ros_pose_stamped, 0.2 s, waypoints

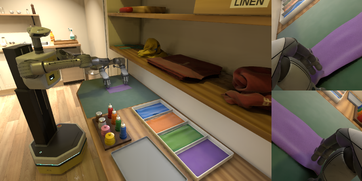R 548 183 30, -1 2 -100, 57 -82 -3, 36, tips 14 25 134, 25 77 135, 7 77 135, -11 43 71. L 715 280 29, -1 1 -100, -51 86 2, 36, tips 14 -25 134, 25 -77 136, 7 -77 135, -11 -43 71. Base. Camera 861 -1202 699, -1 89 -46, 100 2 2
right_pose: {position: {x: 0.5476, y: 0.1831, z: 0.0305}, orientation: {x: -0.954, y: -0.300, z: 0.004, w: 0.012}}
right_gripper: {position: 0.0355}
right_thumb: {thumb_x: 0.0144, thumb_y: 0.0250, thumb_z: 0.1339}
right_index: {index_x: 0.0255, index_y: 0.0766, index_z: 0.1352}
right_middle: {middle_x: 0.0073, middle_y: 0.0768, middle_z: 0.1351}
right_ring: {ring_x: -0.0108, ring_y: 0.0432, ring_z: 0.0712}
left_pose: {position: {x: 0.7154, y: 0.2803, z: 0.0295}, orientation: {x: 0.267, y: -0.964, z: -0.007, w: 0.002}}
left_gripper: {position: 0.0362}
left_thumb: {thumb_x: 0.0143, thumb_y: -0.0246, thumb_z: 0.1343}
left_index: {index_x: 0.0253, index_y: -0.0771, index_z: 0.1357}
left_middle: {middle_x: 0.0067, middle_y: -0.0769, middle_z: 0.1352}
left_ring: {ring_x: -0.0108, ring_y: -0.0431, ring_z: 0.0713}
base: {forward: 0.0000, left: 0.0000, turn_left: 0.000}

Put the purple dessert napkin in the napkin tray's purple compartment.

right_pose: {position: {x: 0.5482, y: 0.1842, z: 0.0225}, orientation: {x: -0.954, y: -0.301, z: 0.003, w: 0.013}}
right_gripper: {position: 0.0359}
right_thumb: {thumb_x: 0.0139, thumb_y: 0.0250, thumb_z: 0.1336}
right_index: {index_x: 0.0254, index_y: 0.0761, index_z: 0.1352}
right_middle: {middle_x: 0.0072, middle_y: 0.0769, middle_z: 0.1351}
right_ring: {ring_x: -0.0108, ring_y: 0.0430, ring_z: 0.0715}
left_pose: {position: {x: 0.7145, y: 0.2802, z: 0.0206}, orientation: {x: 0.267, y: -0.964, z: -0.008, w: 0.002}}
left_gripper: {position: 0.0363}
left_thumb: {thumb_x: 0.0147, thumb_y: -0.0246, thumb_z: 0.1344}
left_index: {index_x: 0.0253, index_y: -0.0772, index_z: 0.1355}
left_middle: {middle_x: 0.0068, middle_y: -0.0775, middle_z: 0.1352}
left_ring: {ring_x: -0.0108, ring_y: -0.0432, ring_z: 0.0708}
base: {forward: 0.0000, left: 0.0001, turn_left: 0.000}
